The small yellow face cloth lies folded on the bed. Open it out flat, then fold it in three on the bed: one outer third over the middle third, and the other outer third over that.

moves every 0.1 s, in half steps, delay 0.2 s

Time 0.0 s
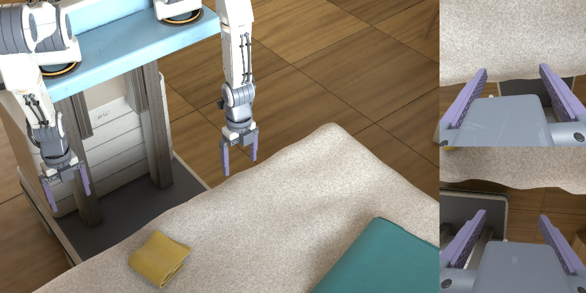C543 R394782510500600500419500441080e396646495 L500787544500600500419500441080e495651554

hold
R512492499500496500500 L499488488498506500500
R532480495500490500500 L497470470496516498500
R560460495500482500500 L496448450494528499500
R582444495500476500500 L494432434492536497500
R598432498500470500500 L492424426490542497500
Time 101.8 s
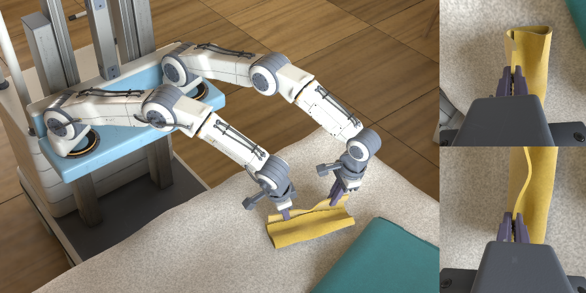C543 R531814520517594529531523408004e458731530 L563814530479596516531522408002e523738566

R503534492502500500500 L503536492
hold
L500510498
R500502500
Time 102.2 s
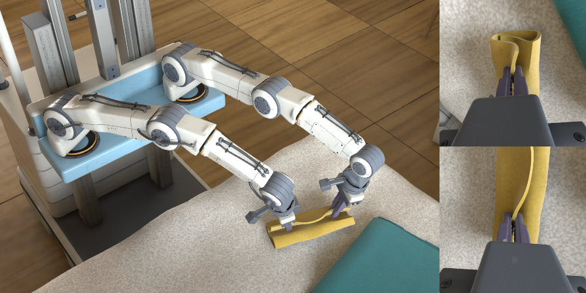C543 R532820517516593532531526408004e459739528 L564820527479596518531524408002e523747564

hold
hold
R503498492488500497515 L503498494492500497515
R505498486477500492519 L505498486482500496519
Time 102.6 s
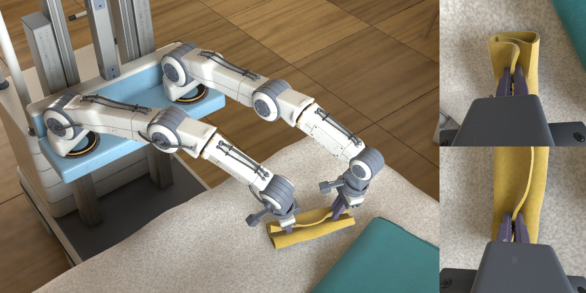C543 R532821517517593532531526408004e459739528 L563821527479596518531524408002e523747564

R508496477469500489500 L508496477473500492500
R510496471467500489500 L510496471469500493500
R511496467467500489500 L511496467467500491500
R511494465469500491500 L513494465469500491500
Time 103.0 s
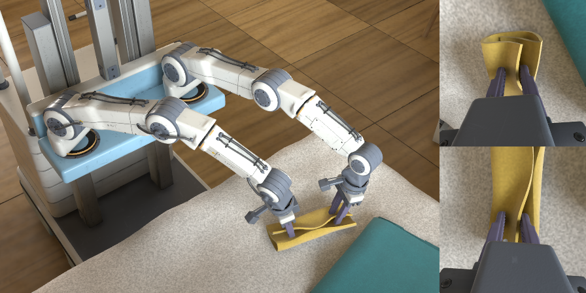C543 R533821514521596518531511406023e458731531 L565821524482598506532511406021e523737566

R511494465473500492500 L513492465473500490500
R511488465479500494506 L513488465479500492506
R510478471486500495500 L510478471486500495500
R508464477490500497510 L506466477490500497511
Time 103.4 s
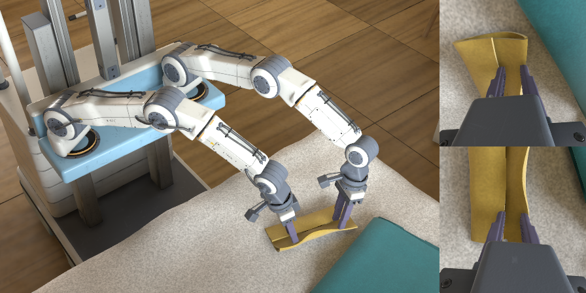C543 R535820508526597503532494405029e458727533 L567820518487599490532494405027e522731569

R501448494496500498500 L501448494496500498500
R497436510502500500514 L497436510500500500514
R489436533506500501500 L489436533506500501500
R484444548508500503508 L484444548508500503508
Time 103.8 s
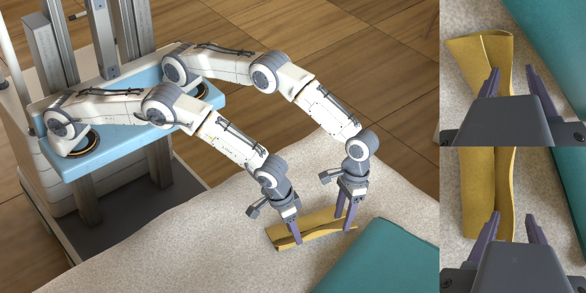C543 R536812506527596499532490406053e456723534 L567813516488598486531490406052e521726570

R484462550 L484462548508500503500
R487478539 L485478539
R492492523
L495496512
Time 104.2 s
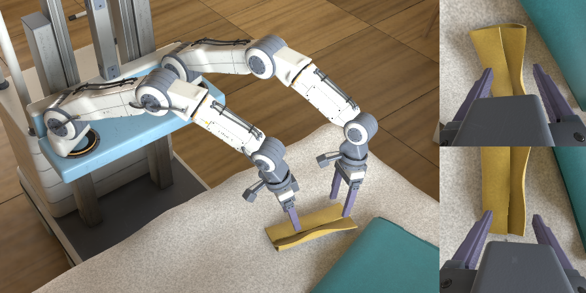C543 R534805513526596503532494405061e454716537 L565805523487599490532494405060e519718573

hold
hold
L500500500
hold
R498508502502500500494 L498510504502500500494
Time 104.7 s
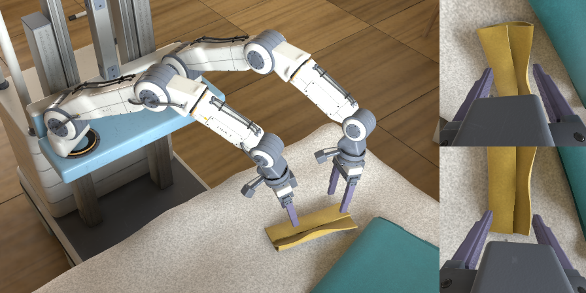C543 R533805515526597503532494405061e454715538 L564805525487599490532495405060e519716574

R497524506504500502500 L495526512504500502500
R495546510506500501494 L494546521506500501494
R495564514508500503500 L492562525506500503500
R495572514508500503500 L494570521506500501500
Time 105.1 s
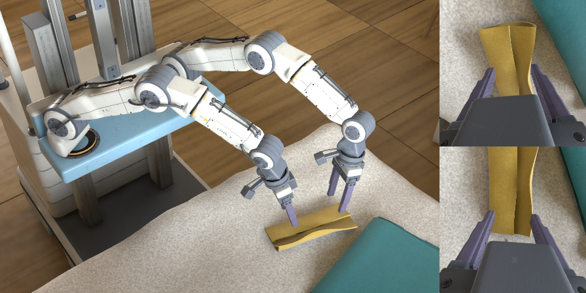C543 R533808515526597505532496405049e454716537 L564808527486599492532497405048e519717574

R497572508 L495572514
R498562504 L497562506
R500548500 L498548502
R500538500 L500538500
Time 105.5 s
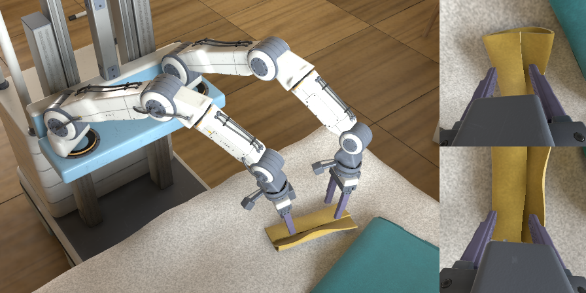C543 R532820517524597508532500405049e457722536 L563820529485599495532500405048e521722573

R500532500 L500532500
R500524500 L500526500
R500516500
hold
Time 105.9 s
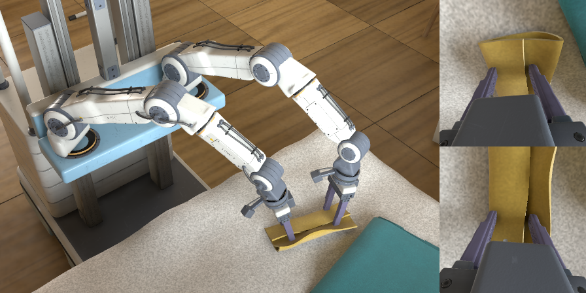C543 R532825517525597508532499405049e458725536 L563825529486599495532499405048e522725572

hold
hold
hold
hold
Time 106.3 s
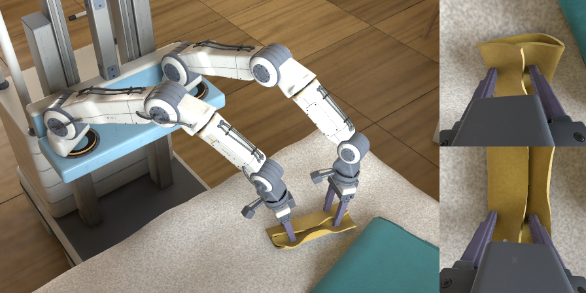C543 R533825517525596507532499405048e458726536 L563825529486599494532499405048e522725572

R494508503492500499500 L500504500492500499500
R494504503482500496500 L500500502484500495500
R495502506479500494500 L499500506481500494500
R493502513486500495490 L497502510486500495490
R493504515490500497500 L495502514490500497500
R491504517492500499490 L495502516490500497490
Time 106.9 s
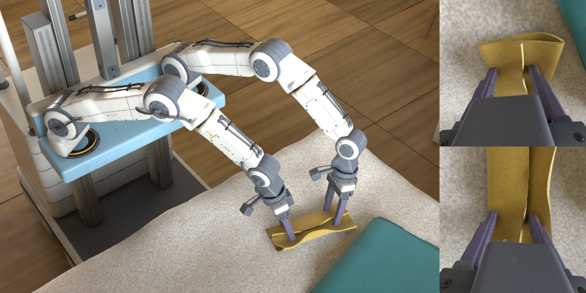C543 R532825517528596499532489406048e458721539 L563825530488598486531491406048e522720575

R493504517494500499490 L493502517492500499490
R493506515498502500490 L493504515496500498490
R497504508506500503490 L497502508506500501490
R498502502517500507490 L498500500517500507490
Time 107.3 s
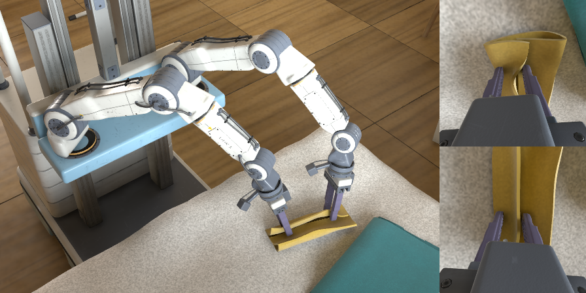C543 R531825520530595495532485406026e457719541 L562825532490598481531485406020e522717577

R500500496523500510491 L500498496523500508500
R500498496523500508500 L500498496523500508497
R500498498517500507500 L500498498516500505500
L500500500510500503505
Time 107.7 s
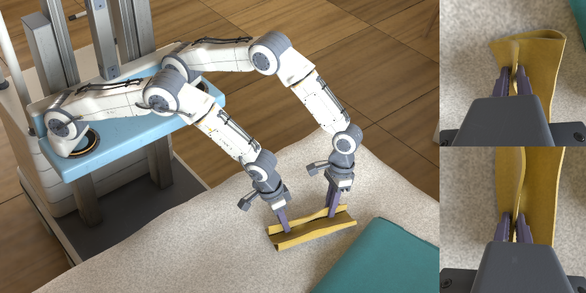C543 R531825520526596502532494405009e458722538 L562825532487599489532494405005e522721574

hold
R500500500502500500495 L500500500500500500495
L500500500500500500495
hold
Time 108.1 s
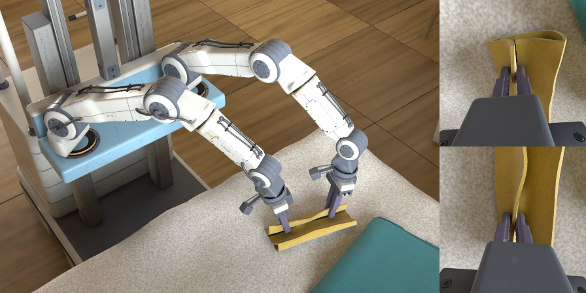C543 R531825520524597508532500405003e458723537 L562825532485599495532500405008e522723573

L500500500500500500500
hold
hold
hold
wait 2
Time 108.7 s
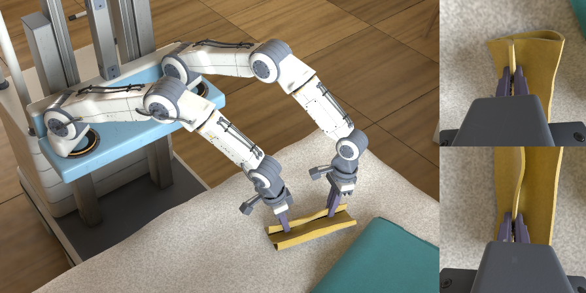C543 R531825520525597508532500405003e458723537 L562825532485599495532500405003e522723573

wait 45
R497486506498500500500 L498486504498500498500
R495470512496500498500 L497470510496500498500
R492452523494500499500 L494452519494500499500
R490444529492500497500 L492444527492500499500
R487442537492500497500 L489440537492500497500
R486442545492500499500 L486442545492500497500
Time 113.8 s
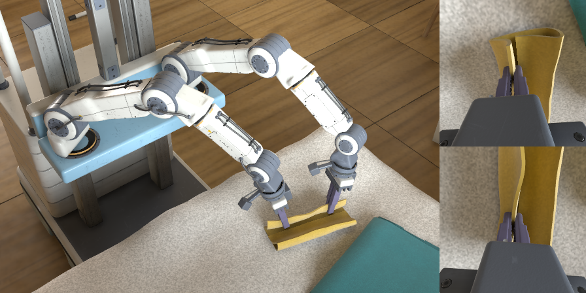C543 R530820522525597506532498405003e456717540 L561820534486599493532498405003e520716576

R484450548 L484450548
R486458543 L486460543
R490474529 L490474529
hold
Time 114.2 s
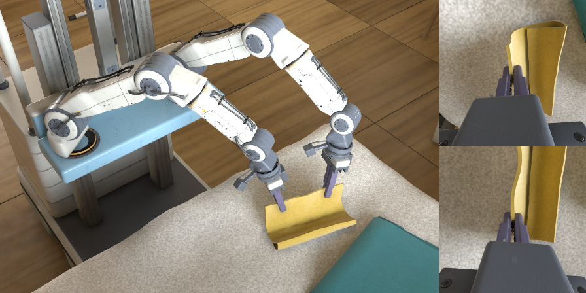C543 R528811529526596502532493405003e452708546 L559811541488599489532493405003e516705583

hold
hold
R500500500500500498500
hold
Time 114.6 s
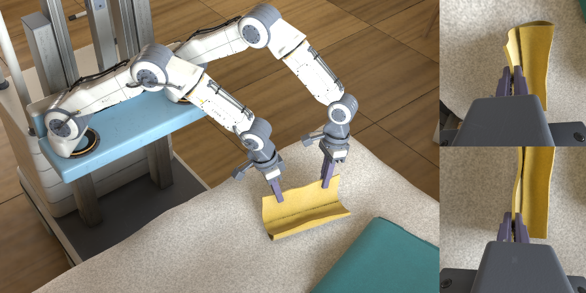C543 R527808532526597502532493405003e451707547 L558808544487599489532493405003e515704584

hold
hold
hold
hold
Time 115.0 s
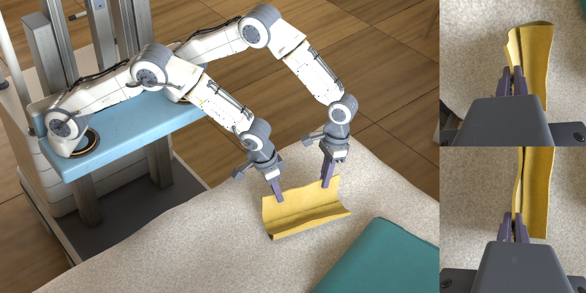C543 R527808532527596502532493405003e451706547 L558808544487599489532493405003e515704584

R505504486506500501500 L503504488506500503500
R510508471514500505500 L508510475514500505500
R513518459521500506500 L513518461521500506500
R514524455523500508500 L514524455523500506500
R514530455521500506500 L516530454521500506500
R514534455516500505500 L514534457516500505500
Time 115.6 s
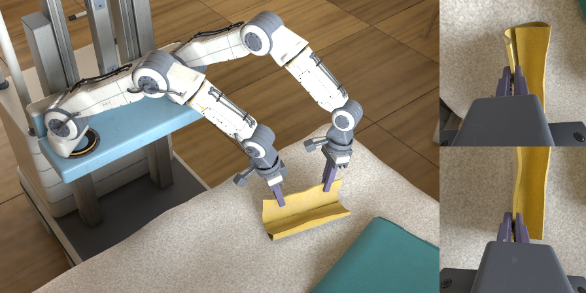C543 R529810528524597509532501405003e454713541 L559810540485599497532502405003e518712578

R513536463512500503500 L511536463510500503500
R510536471 L508536471506500501500
R508536477 L506536477
R507532483 L505532484
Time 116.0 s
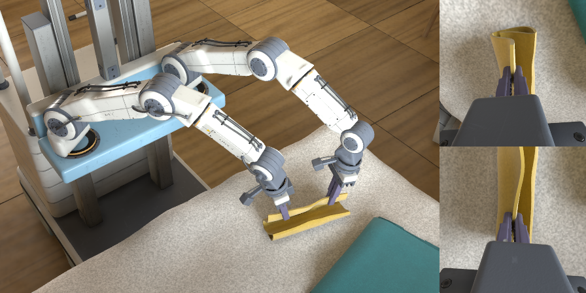C543 R531816521521596518532511406003e457723534 L562816533482598506531511406003e521725571

R503522490 L505522488
hold
hold
hold
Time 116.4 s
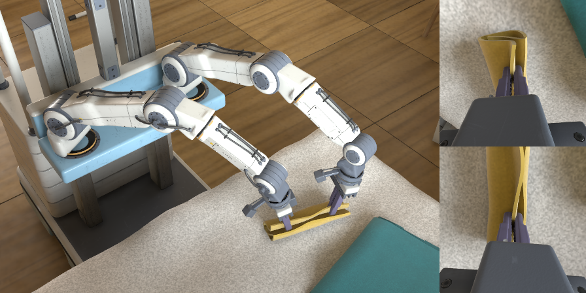C543 R532820518521596519532512406003e458728533 L563820530482598507531512406003e522730569

R500500500
hold
R502500496498500500510 L500500498498500500509
R503498490494500499509 L503498492492498499500
R507494483488500495517 L505494484486498495511
R508490479481500494500 L508490479481500494500
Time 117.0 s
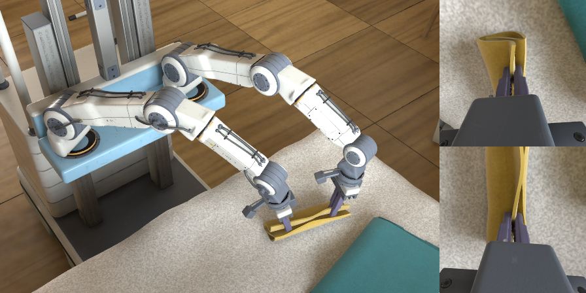C543 R532821517521596518531511406013e458728533 L563821529482598506531511406012e522730569

R510488475477500494500 L508488473479500492500
R510490471477500492500 L510490471477500492500
R509490469479500494504 L509488467479500494504
R509488467486500495500 L511488469486500495500
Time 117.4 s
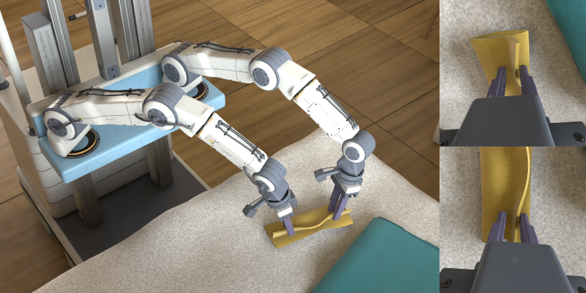C543 R533819514524597508532500405020e457724535 L564819526485599495532500405020e521725571

R510482471 L510482471
R508472477 L508472477498500500500
R503462492504500502510 L503462492504500502510
R497454510508500501500 L497456510508500503500
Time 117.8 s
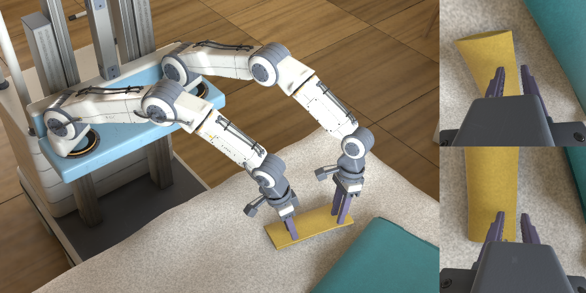C543 R535817509527596501532492405024e457724534 L566817521488598488532492406024e521725571

R494460521508500501500 L492462521
L493474517
R497490510
L500496502502500500500
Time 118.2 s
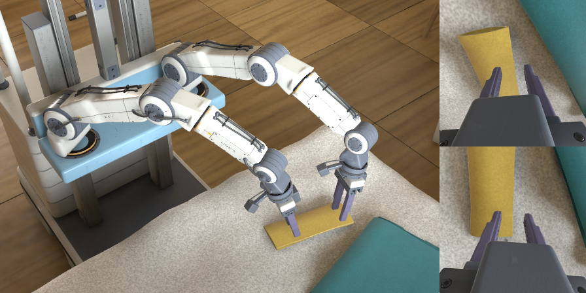C543 R535810510526596504532496405034e456721535 L565810522487599491532496405034e520722572

hold
hold
R498478504500500502507 L497478506500500500507
R495454512500500502519 L495454512500500500519
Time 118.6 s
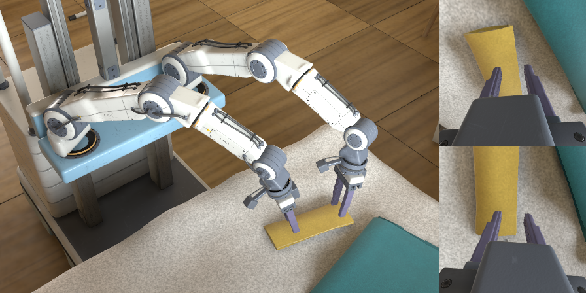C543 R534810511526596505532496405034e455720535 L565810523487599492532496405034e520722571

R486424525500500504500 L496426528
R475410538499500506511 L496412545502500498511
R458404552497500512500 L500404566503500494500
R447408559495500516506 L503406580507500491506
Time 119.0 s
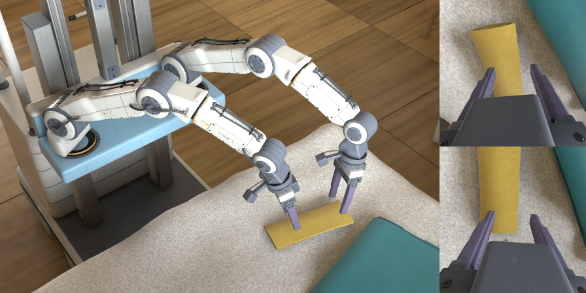C543 R533802513525597505532497405064e453714537 L565802525487599492532496405063e518714575

R447422557498500518500 L505420578507500491500
R456440546497500516500 L503438564505500492500
R472462528 L502462542
hold
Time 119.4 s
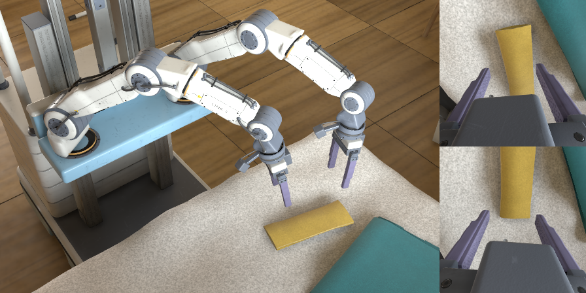C543 R525787522517599503532497405070e447703544 L565787537491599495532498405070e513702583

L501496506502500500500
hold
R500500502
hold
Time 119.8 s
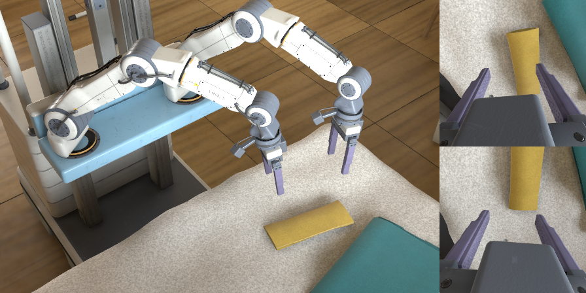C543 R523784525513599502532498405070e447702545 L565784541493600495532498405070e512700584

hold
hold
hold
hold
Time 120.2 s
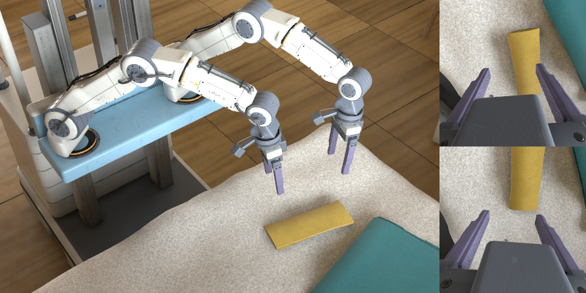C543 R523784525513599502532498405070e447702545 L565784541493600496532498405070e512700584

hold
hold
hold
hold
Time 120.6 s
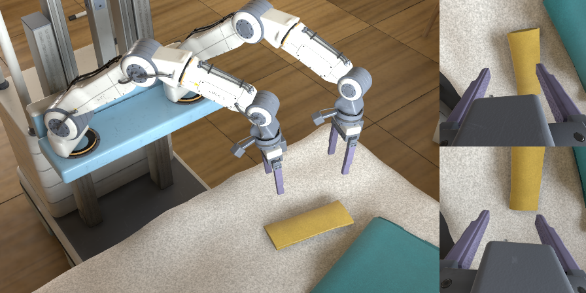C543 R523784525513599502532498405070e447702545 L565784541493600496532498405070e512700584

done
